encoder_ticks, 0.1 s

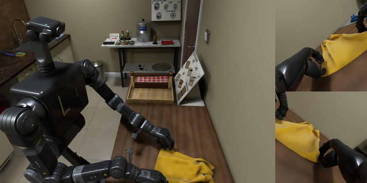R joints 7 0 -15 102 -8 -45 10, 525 -104 7, 44 6 -90, 89 12 44, 0, tips 17 49 118, 23 62 125, 7 63 125, -10 41 62, -21 40 56. L joints 18 24 -39 106 -12 -53 46, 518 111 23, 44 -6 -90, -89 10 -44, 21, tips 15 -29 125, 23 -65 125, 6 -64 126, -10 -40 66, -22 -39 59. Torso joints 329. Base. Camera 604 -589 833, -27 80 -54, 95 30 -4
2123,2050,1881,3208,1960,1539,2163,0,17,49,118,23,62,125,7,63,125,-10,41,62,-21,40,56,2248,2318,1606,3253,1916,1444,2576,21,15,-29,125,23,-65,125,6,-64,126,-10,-40,66,-22,-39,59,329,0,0,2048

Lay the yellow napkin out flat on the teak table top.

2125,2055,1878,3203,1963,1526,2166,15,15,32,125,24,62,125,7,62,126,-10,41,64,-21,40,57,2242,2322,1605,3246,1914,1450,2577,43,9,-6,125,24,-65,125,6,-64,125,-10,-40,66,-21,-39,60,328,0,0,2048
